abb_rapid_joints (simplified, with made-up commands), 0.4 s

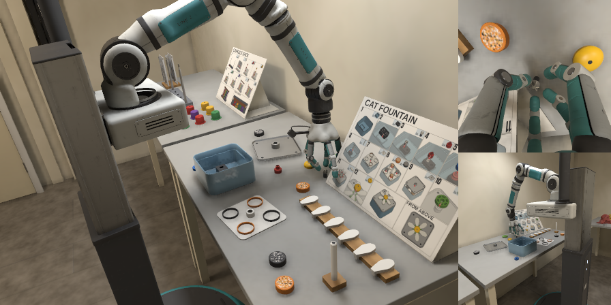R joints 10 62 90 -17 33 5, 589 -133 46, -9 -15 -98, 100 -1 -9, 28, tips 0 -22 147, 35 -11 147, 13 18 147, -13 18 147, -85 -28 146. Torso joints 833. Base. Camera -122 -983 686, 36 82 -45, 87 -46 -14
MoveAbsJ [9.9,61.9,89.5,-17.1,33.3,4.9], v10, fine, tool0;
g_MoveTo 28.4;
Set_thumb [0.0,-22.2,146.6];
Set_index [34.7,-11.1,146.8];
Set_middle [12.9,18.1,146.7];
Set_ring [-12.8,18.2,146.9];
Set_little [-85.3,-27.9,146.5];
Set_torso [832.7];
Set_base [0.0,0.0,0.0];

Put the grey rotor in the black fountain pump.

MoveAbsJ [10.1,64.0,88.2,-17.6,32.3,5.2], v40, fine, tool0;
g_MoveTo 28.7;
Set_thumb [0.0,-22.7,146.5];
Set_index [35.1,-11.2,146.8];
Set_middle [12.9,18.3,146.8];
Set_ring [-13.2,18.3,147.1];
Set_little [-84.9,-27.8,146.7];
Set_base [0.0,0.1,0.0];
